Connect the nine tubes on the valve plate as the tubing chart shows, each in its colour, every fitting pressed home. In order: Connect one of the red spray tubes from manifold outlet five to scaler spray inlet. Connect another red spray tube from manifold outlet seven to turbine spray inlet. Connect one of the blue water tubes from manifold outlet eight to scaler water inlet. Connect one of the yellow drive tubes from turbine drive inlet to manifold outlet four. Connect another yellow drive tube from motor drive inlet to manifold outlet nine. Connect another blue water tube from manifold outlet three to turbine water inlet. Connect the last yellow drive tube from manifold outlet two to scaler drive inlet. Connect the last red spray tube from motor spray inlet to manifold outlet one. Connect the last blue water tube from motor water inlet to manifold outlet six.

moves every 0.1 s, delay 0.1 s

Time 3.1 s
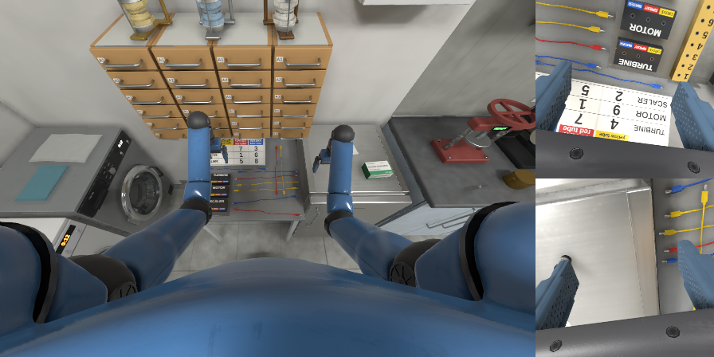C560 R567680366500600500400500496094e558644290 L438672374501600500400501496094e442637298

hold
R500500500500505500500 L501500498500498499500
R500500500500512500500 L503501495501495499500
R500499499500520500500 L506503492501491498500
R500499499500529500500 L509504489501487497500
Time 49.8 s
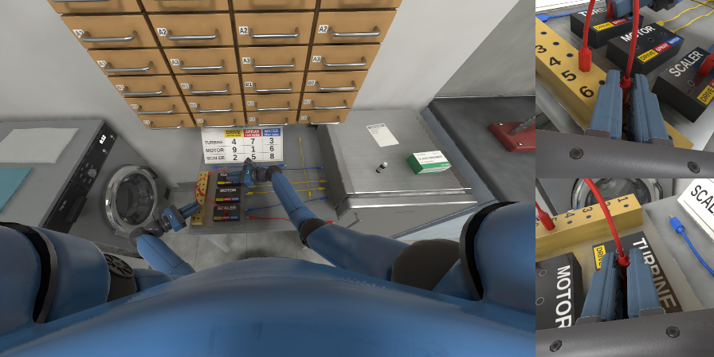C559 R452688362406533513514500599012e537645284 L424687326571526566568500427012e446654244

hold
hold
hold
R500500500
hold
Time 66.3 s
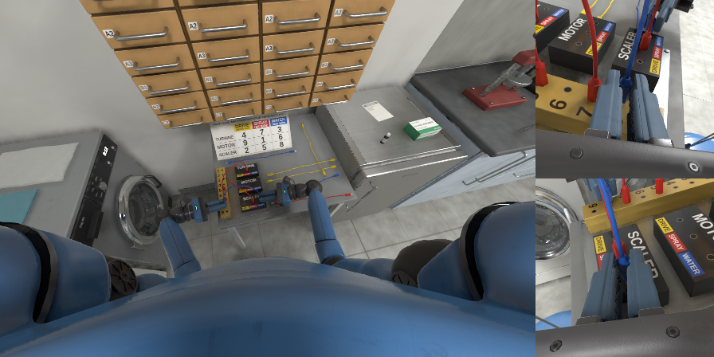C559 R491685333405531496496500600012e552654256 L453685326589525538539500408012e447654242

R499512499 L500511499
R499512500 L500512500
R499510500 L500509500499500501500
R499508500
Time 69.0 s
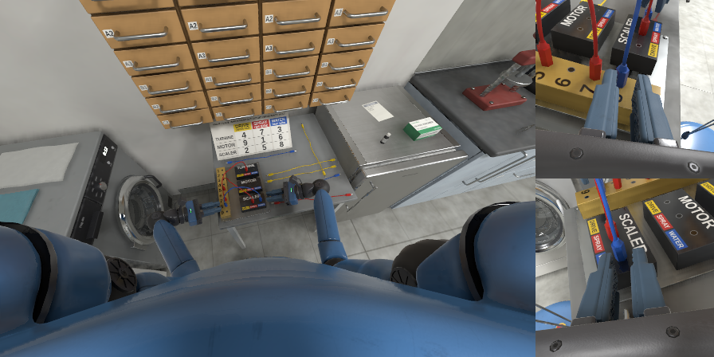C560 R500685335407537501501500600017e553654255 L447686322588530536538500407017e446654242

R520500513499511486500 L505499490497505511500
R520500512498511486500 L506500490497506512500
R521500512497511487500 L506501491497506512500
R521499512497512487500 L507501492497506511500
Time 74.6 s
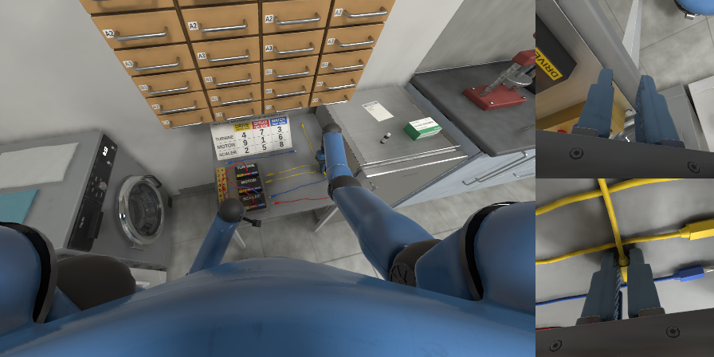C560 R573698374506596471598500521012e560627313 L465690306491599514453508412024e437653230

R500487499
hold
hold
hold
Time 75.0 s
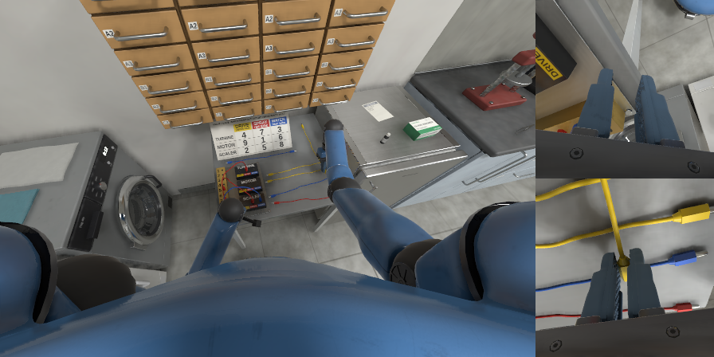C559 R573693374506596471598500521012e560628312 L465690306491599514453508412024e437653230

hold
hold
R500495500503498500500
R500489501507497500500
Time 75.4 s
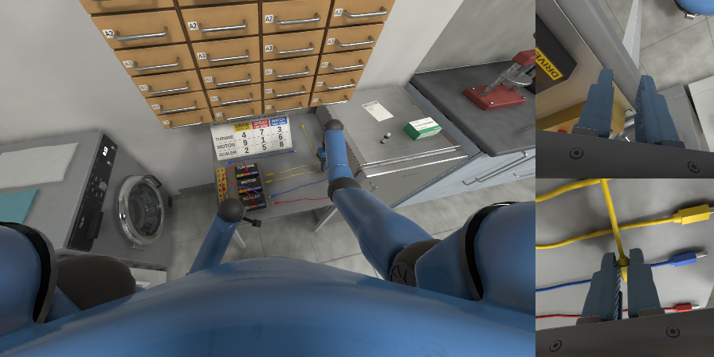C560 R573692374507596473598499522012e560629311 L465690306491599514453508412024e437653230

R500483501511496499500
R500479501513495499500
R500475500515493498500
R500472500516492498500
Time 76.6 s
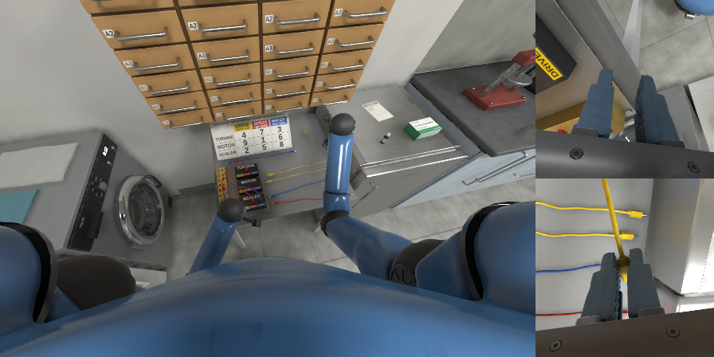C560 R572653379526589536578458547012e554644290 L465690306491599514453508412024e437653230

R499463509507489487500
R497462508507489487500
R495463508506490487500
R494463506506490486500
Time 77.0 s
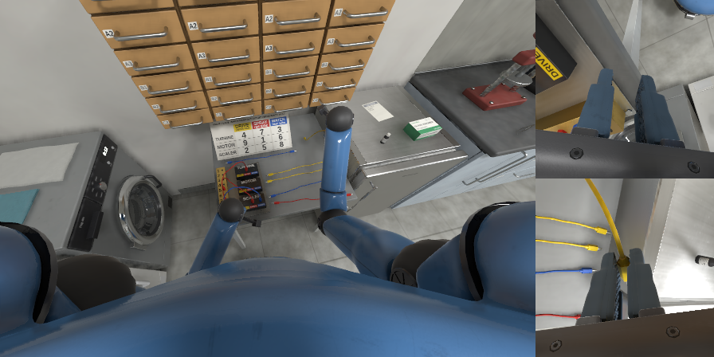C560 R571636382536579550559439553012e551643293 L465690306491599514453508412024e437653230

R493463503506490486500
R490465499506490486500
R486468495506491487500
R483471491506492488500
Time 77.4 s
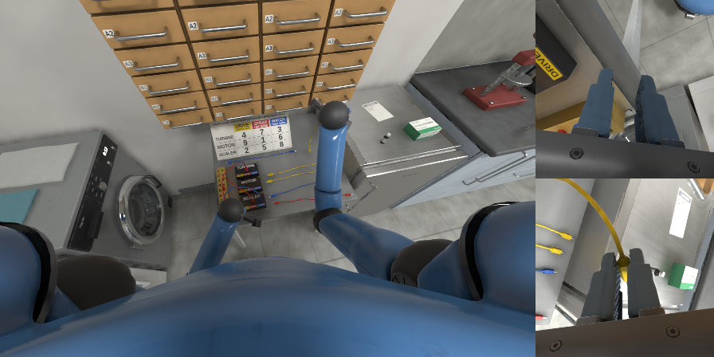C560 R567622383542567561539426554012e549642293 L465690306491599514453508412024e437653230

R480476485506493488500
R477480481505494489500
R476485479505495491500
R476491478505496493500
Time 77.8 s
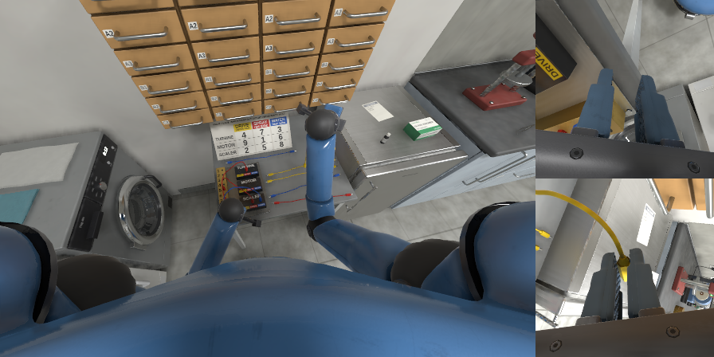C560 R558612376545554571520416551012e543644288 L465690306491599514453508412024e437653230

R478494477504497494500
R480496478503498496500
R481498479502499497500
R482500481502499498500
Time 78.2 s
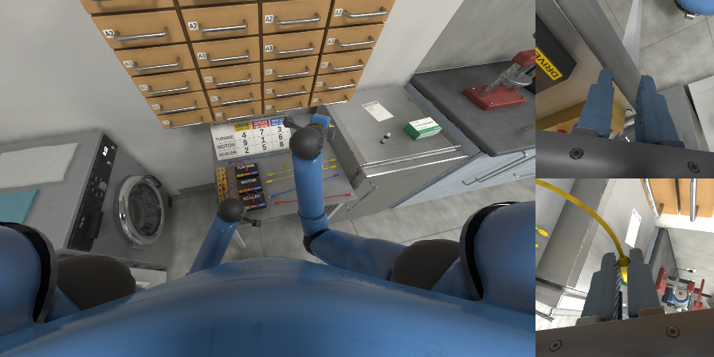C559 R548610366546546576511412547012e540648279 L465690306491599514453508412024e437653230

R483500482502499499500
R485499483
R486500486501500500500
R487500488
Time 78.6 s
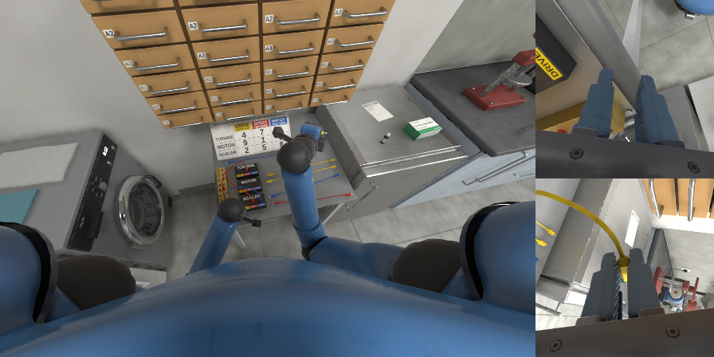C559 R540610358546543578509411544012e538650273 L465690306491599514453508412024e437653230

R489500489501501500500
R490500490
R491500491501500500500
R493500492
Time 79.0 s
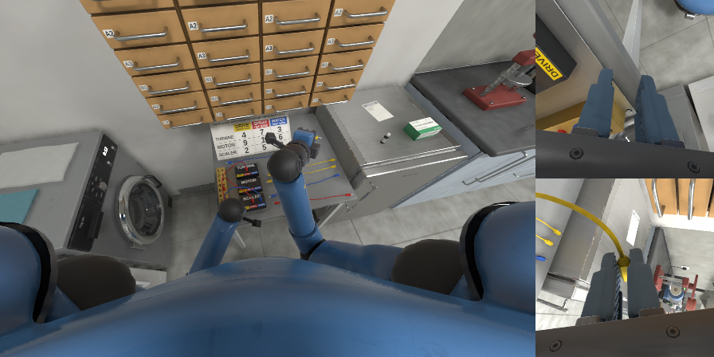C560 R535610352547542578509410543012e536650269 L465690306491599514453508412024e437653230

R495500493
R495500495
hold
hold
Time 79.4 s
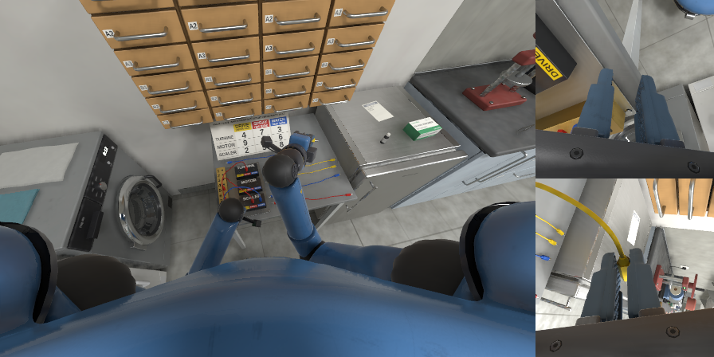C559 R533610350547542578509410543012e536650268 L465690306491599514453508412024e437653230

hold
hold
hold
hold
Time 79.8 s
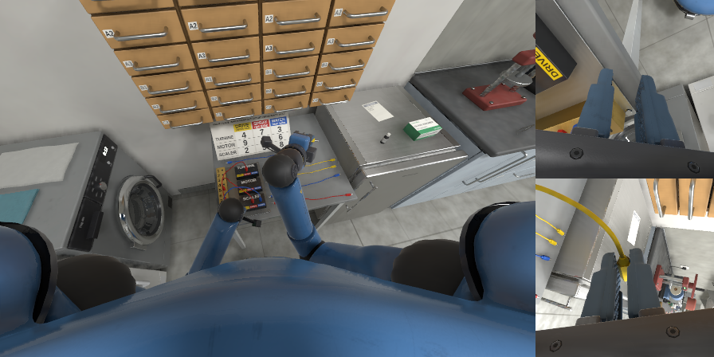C560 R533610350547542578509410543012e536650268 L465690306491599514453508412024e437653230

hold
hold
hold
hold
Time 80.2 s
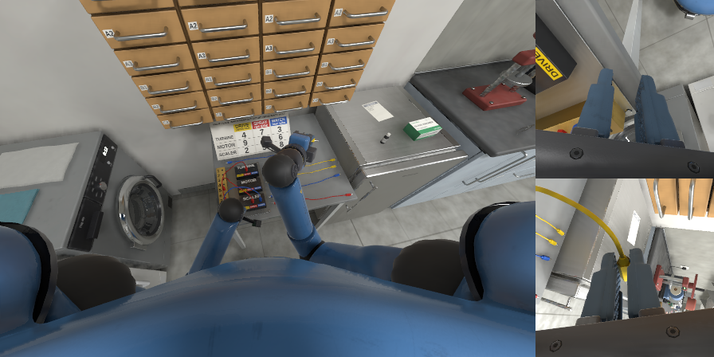C560 R533610350546542578509410543012e536650268 L465690306491599514453508412024e437653230

hold
hold
hold
R502505499498500500500
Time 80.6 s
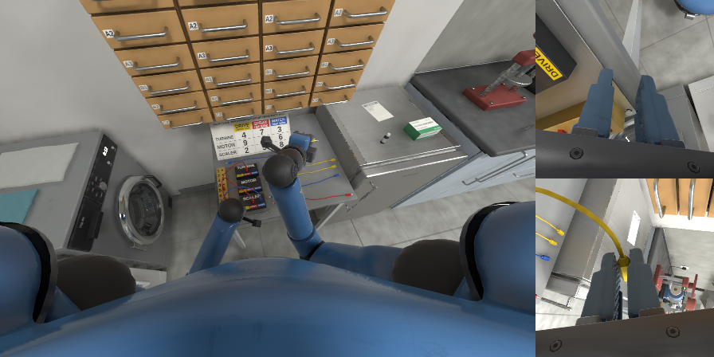C560 R533610350546542578509410543012e536650268 L465690306491599514453508412024e437653230

R505511499496499501500
R509516499494498501500
R512519500492498502500
R518523500490498502500
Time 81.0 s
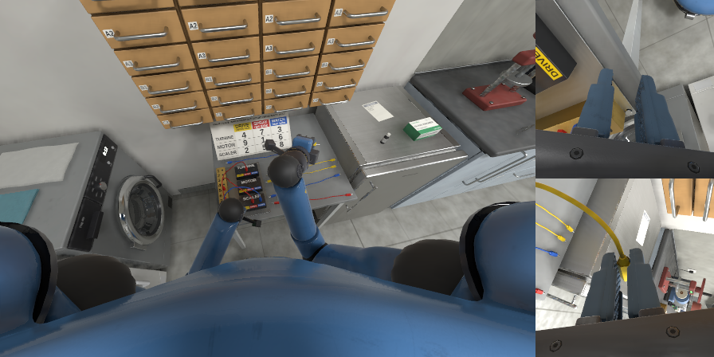C560 R536615350544548576509414549012e538651267 L465690306491599514453508412024e437653230

R524525500489497502500
R531524501489497502500
R536522501488497502500
R539521500488497501500
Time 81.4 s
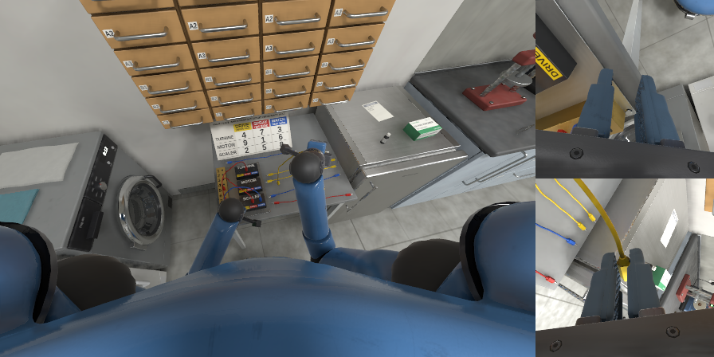C559 R550627351539563567509425565012e546652264 L465690306491599514453508412024e437653230

R541522499489498501500
R540524499489498501500 L502500501
R537527498489498500500 L506499503
R535531498488498500500 L517498508500499501500
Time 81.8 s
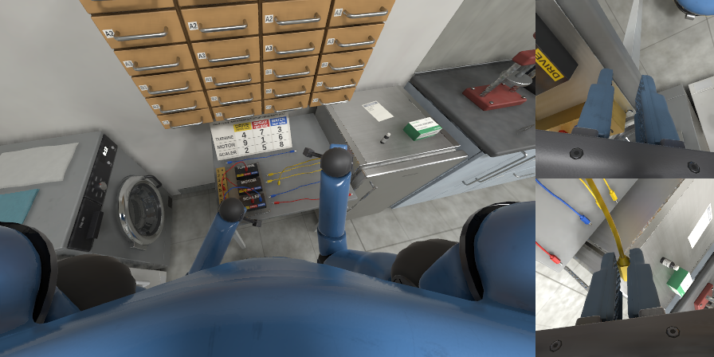C559 R565637351536573558508436576012e550653263 L466690307491599514453508412024e437653230

R532532498489499501500 L529497514500497501500
R527529499490499501500 L536496519501496501500
R522526499491499502500 L538496520501496501500
R519523500492500502500 L540496521501496501500
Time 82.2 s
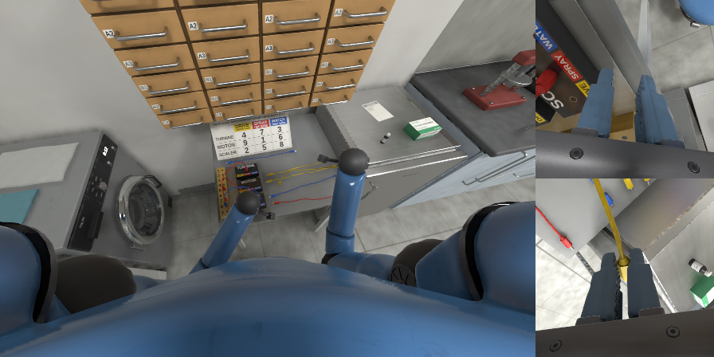C560 R578650350533582546507450586012e553653261 L479689313488598515457508410024e442654241

R518522500492500502500 L541497523501496501500
R518522498492500503500 L538498527501495501500
R519522496492500504500 L535499529500494502500
R520522495492500505500 L532498531499494502500
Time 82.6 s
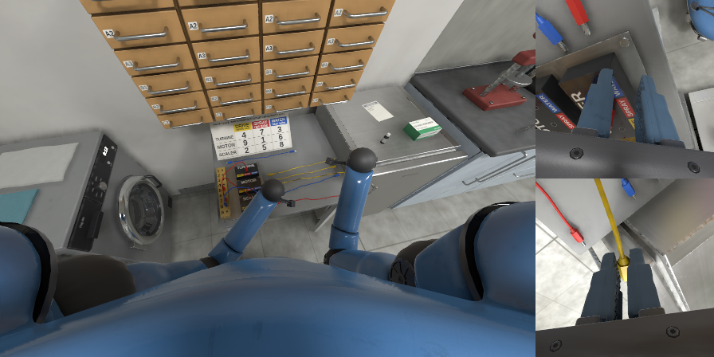C559 R587661349529589535509461592012e555653263 L496688324484598514463508407024e454653256

R520522494492500505500 L529497533499494503500
R519520493492499505500 L526499534498494503500
R517517493494499504500 L524500534498494502500
R511510495496500502500 L521500533499495502500
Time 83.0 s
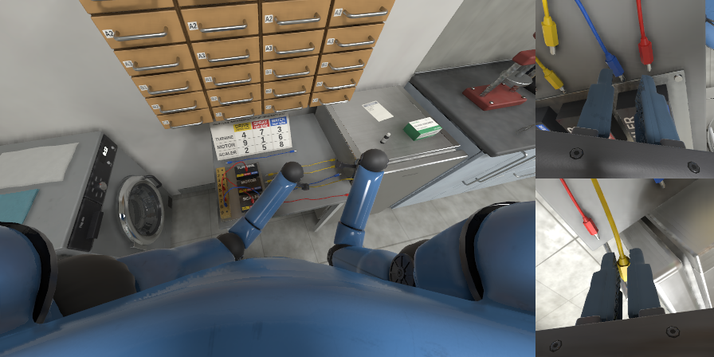C560 R596670347522595524510473596012e558652265 L509688339478597510472503404024e469646273

L519501530500495501500
R500499500500500500500 L516501525500496501500
L514500520500497501500
L512500516500498500500
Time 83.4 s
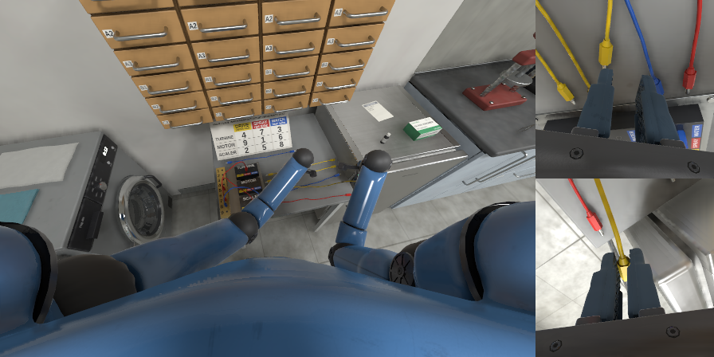C560 R597672346521595522511475596012e559652266 L517688351475597507479501402024e480636286

L508500511500498500500
L504500506500499500500
hold
hold
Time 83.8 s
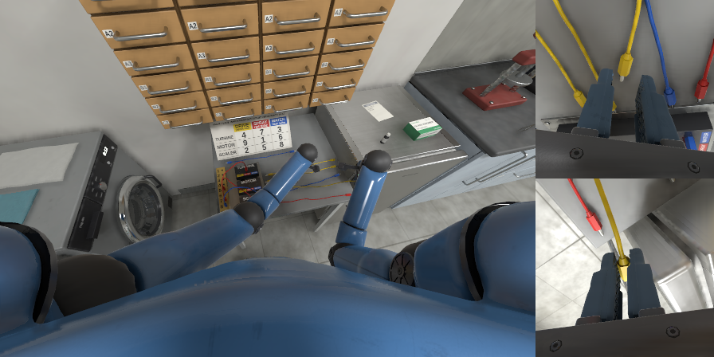C560 R597672346521595522511475596012e559652266 L520688355474596506481501402024e484630292

hold
L498506500
L497512500
L498516500
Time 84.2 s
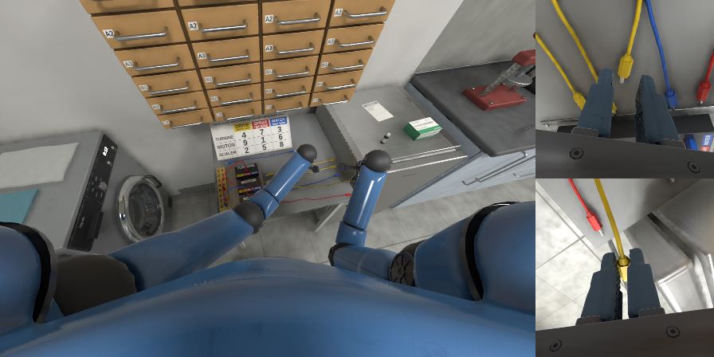C559 R597672346521595522511475596012e559652266 L520690355474596506481501402024e484630292

L499516500500500501500
L499514500
L500511500
L500508500
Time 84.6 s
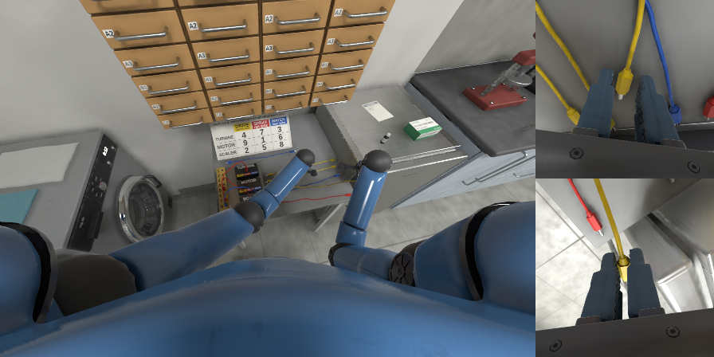C560 R597672346521595522511475596012e559652266 L519697355473596506481501402024e484629292

L500506499
hold
hold
L500500500500500500476
hold
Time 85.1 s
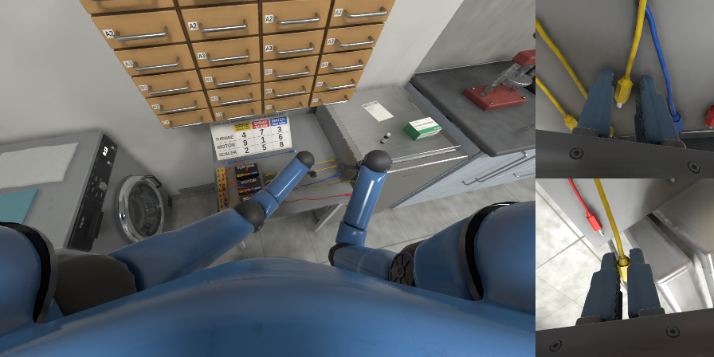C560 R597672346521595522511475596012e559652266 L520699355474596506481501402024e485629292

hold
hold
hold
hold
L500498499
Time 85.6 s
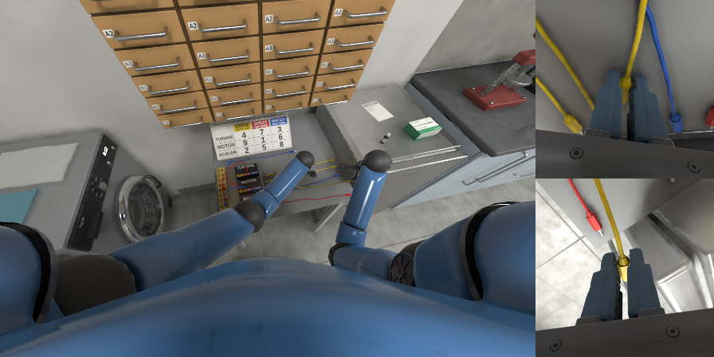C560 R597672346521595522511475596012e559652266 L520699355474596506481501402012e485629292

L501494499
L502489500
L503486500
L502488499
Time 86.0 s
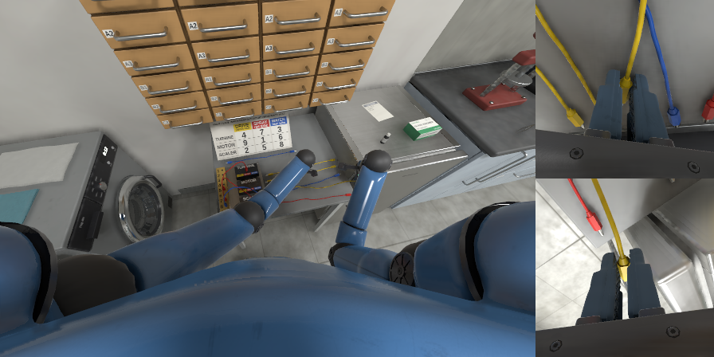C560 R597672346521595522511475596012e559652266 L520696355474596506481501402012e485629292

hold
L500499500
hold
hold
R499500500 L499499500500500499500
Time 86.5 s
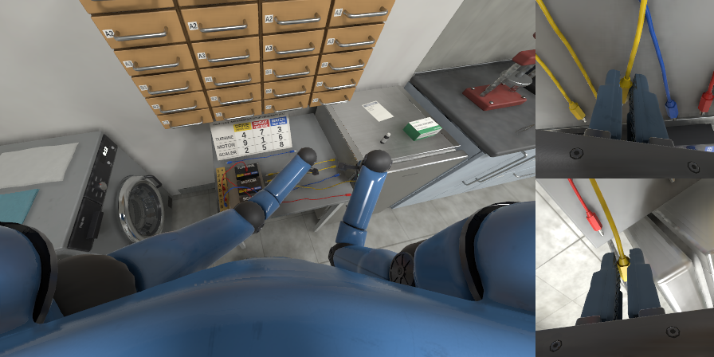C560 R597672346521595522511475596012e559652266 L521694355473596506481501402012e485629292

R493501501500501503500 L494495500500500497500
R486502502499502506500 L488490501499498493500
R477503504499503509500 L481484502498497489500
R470505505499504511500 L475479503498496486500
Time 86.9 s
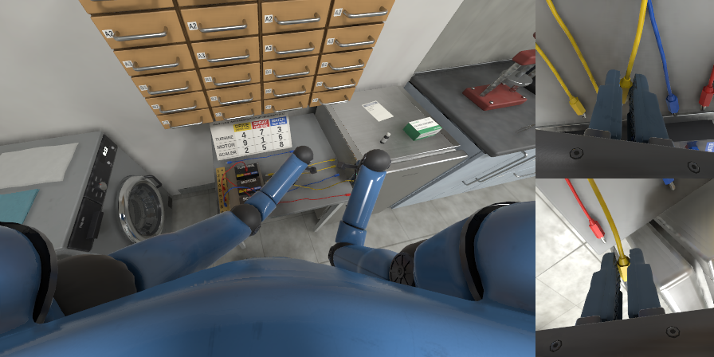C559 R594672346517596521513476596012e559652267 L518691355479598505482501402012e481633291

R466506504499504513500 L472477503498495484500
R463505504499504515500 L471475503499495483500
R462505504499504515500 L471474504499495483500
R460504503500504515500 L472474505499495483500
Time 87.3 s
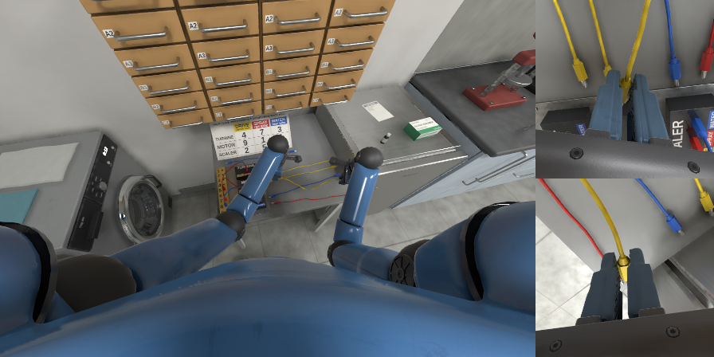C560 R580675349499598519523481595012e559652268 L506681357502600503490503401012e468640288

R459503504500504515500 L474474506499495483500
R458501505500503515500 L475475506499495483500
R457500505501503515500 L475474507500495482500
R456500505501504515500 L475474508501495482500
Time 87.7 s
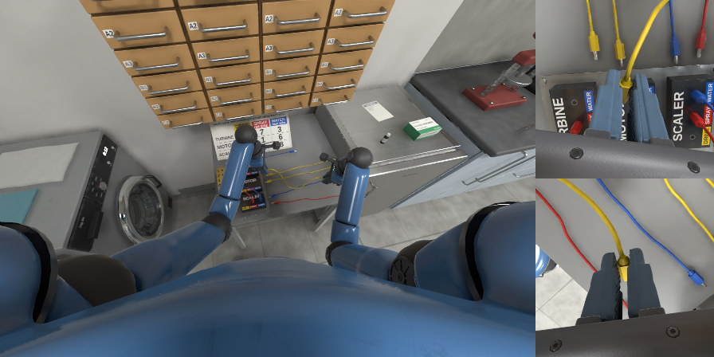C560 R562676351479596520532488594012e557652268 L495670359528596503498503400012e457642287

R454500507502504515500 L475473509501495483500
R452500509503503515500 L475474510501496483500
R450500509504503516500 L473476510501496482500
R449499508505504517500 L471479509500496482500
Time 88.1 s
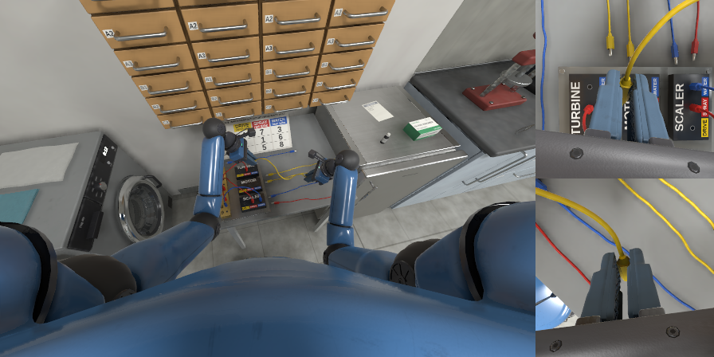C559 R542677354459588524540494592012e555652265 L483658363553585507507504400012e448643288

R447499508506505517500 L470484506501496482500
R447500507506505516500 L469491502501496483500
R447501507507505516500 L468503497501497483500
R447502508508505516500 L468514493502497483500
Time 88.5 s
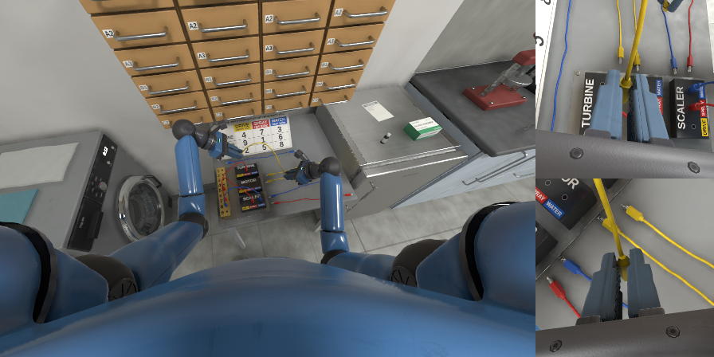C560 R518677357441574533547498588012e552653260 L470651366573567512514502401012e438643287

R448503509509505516500 L470525489502497484500
R451504508509506516500 L473532486502497485500
R453504508510506515500 L476536484502497485500
R454503508510505513500 L479536483502497486500
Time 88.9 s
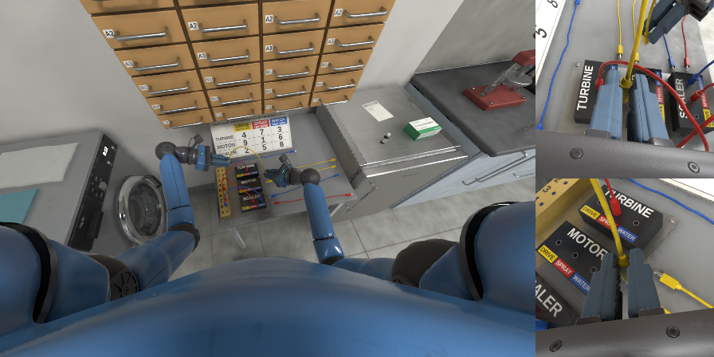C560 R493679361428551547555500584012e551654255 L456663361588544518519501402012e432647276

R458503507509505512500 L481535483502498488500
R463503508508505510500 L484532484502498490500
R469504511505503506500 L490525489501499493500
R474505515503501503500 L496518495
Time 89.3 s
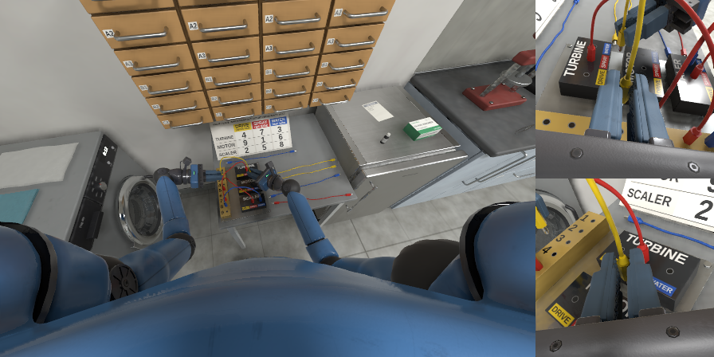C560 R477680364425533557560500580012e549654257 L448676354594527522522500403012e430648273

R479504515 L499512499500500500500
R483503511 L500508500
R488502508 L500506500
R491502505 L500504500
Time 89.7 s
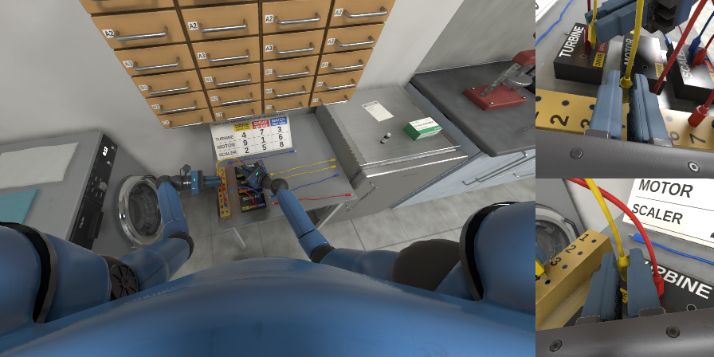C560 R466682371424530558561500579012e544652266 L447683353594525522523500403012e429648273

R496501503
hold
hold
R500499500
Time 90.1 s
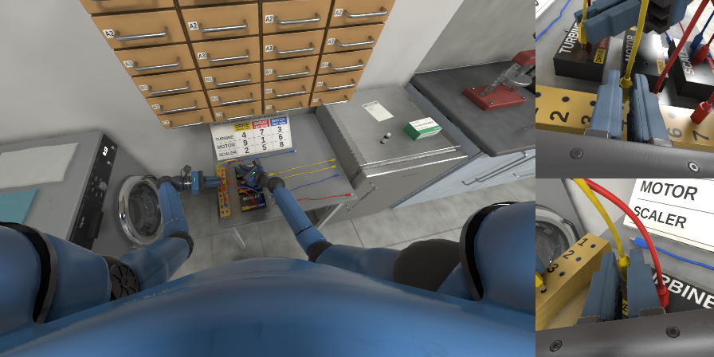C560 R464683372424530558561499579012e543652267 L447684353594525522523500403012e428648274

L500500499
R500501500498500499500
R500503500497500498500 L500500499500500501500
R500505500498500498500 L500502499
R500506499 L500505499
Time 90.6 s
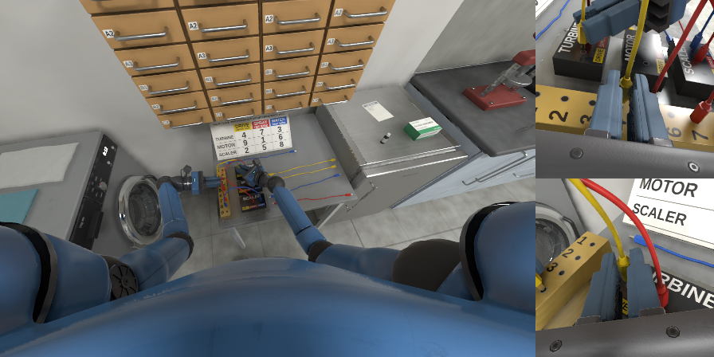C560 R464684372425533557561500579012e543651268 L447684353594526522523500403012e429648273

R500508500 L500507499
R501511500 L500510499
R501512500 L500512499
R501513500499501499500 L500512499
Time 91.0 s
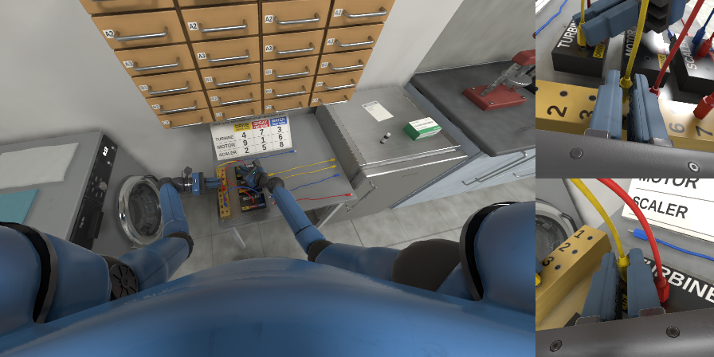C559 R464686372425532557561500579012e542651269 L447687353594525522523501403012e428647275

R501512500 L500511499
L500507499
R501504500 L500503499
R501500500 L500499499
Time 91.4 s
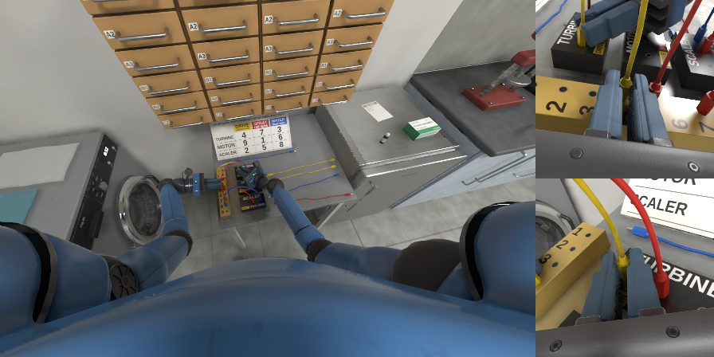C559 R464687373425532558561500579012e542651269 L447688354594524523523501403012e427647276

hold
hold
L499499499
hold
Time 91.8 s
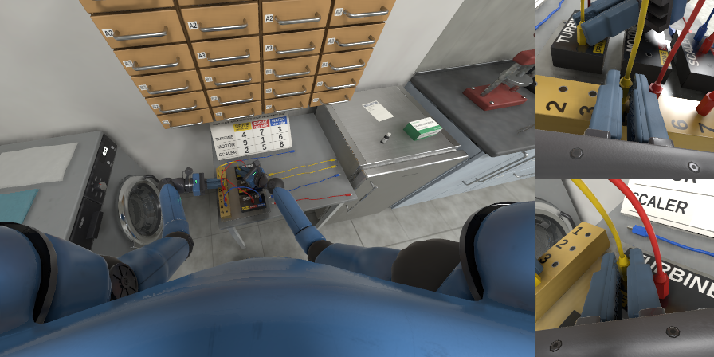C560 R464687372425533558561501579012e543651268 L447687353594526522523500403012e428647274

hold
R501500500500500499515 L499499499500500500514
R501500500500500499505 L499499499500500500505
R501500500500500500500
hold
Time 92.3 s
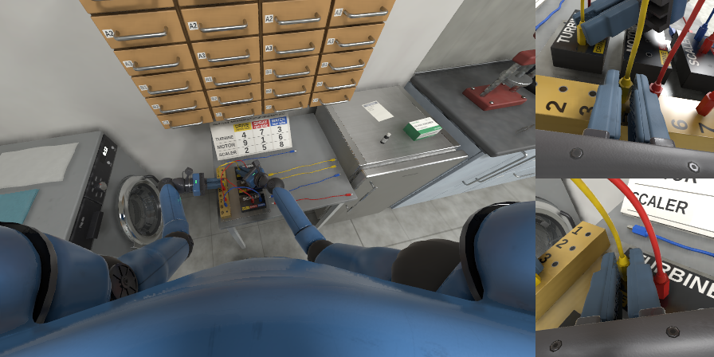C560 R464687372425534557561501579012e543651268 L447687353594526522523500403020e428647274

hold
hold
R500500500
hold
